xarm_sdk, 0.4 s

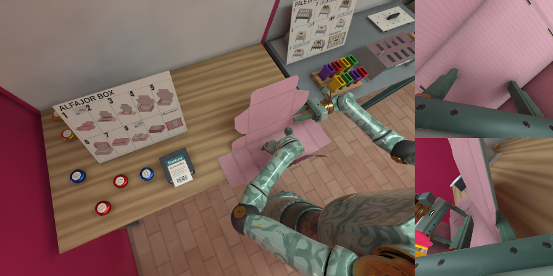R 519 -63 889, 20 93 -30, 85 -32 -41, 41. L 404 81 816, 12 -17 -98, -82 -57 0, 96. Base. Camera 313 484 1636, 32 -17 -93, -39 -92 3
right.set_servo_cartesian([519.2, -63.1, 888.7, -126.4, -59.3, 20.2])
right.set_gripper_position(316)
left.set_servo_cartesian([403.6, 81.0, 816.5, -179.9, -11.9, -55.5])
left.set_gripper_position(744)
base.move(0.0, 0.0, 0.0)

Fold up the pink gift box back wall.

right.set_servo_cartesian([551.3, -96.0, 876.7, -133.7, -48.3, 13.5])
right.set_gripper_position(212)
left.set_servo_cartesian([403.1, 80.6, 808.4, -179.9, -11.8, -54.9])
left.set_gripper_position(743)
base.move(0.0, -0.1, 0.0)
